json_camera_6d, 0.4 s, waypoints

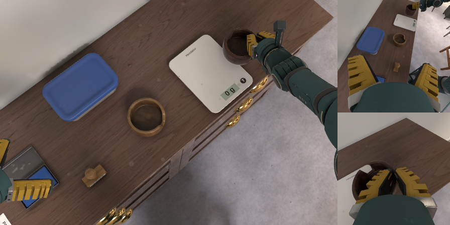R 254 -211 953, -21 -60 77, 97 -25 7, 4. L -280 103 664, 51 -38 77, 77 61 -20, 87. Camera 949, 0 -30 -96
{"right": {"position": [0.254, -0.211, 0.953], "rotation": [-0.146, -0.760, -0.633, 0.967, -0.246, 0.071], "gripper": 0.004}, "left": {"position": [-0.280, 0.103, 0.664], "rotation": [0.394, -0.694, -0.603, 0.767, 0.610, -0.200], "gripper": 0.087}}

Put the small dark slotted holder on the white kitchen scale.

{"right": {"position": [0.174, -0.178, 0.950], "rotation": [-0.208, -0.741, -0.639, 0.932, -0.349, 0.101], "gripper": 0.000}, "left": {"position": [-0.271, 0.099, 0.676], "rotation": [0.382, -0.703, -0.600, 0.783, 0.590, -0.194], "gripper": 0.087}}
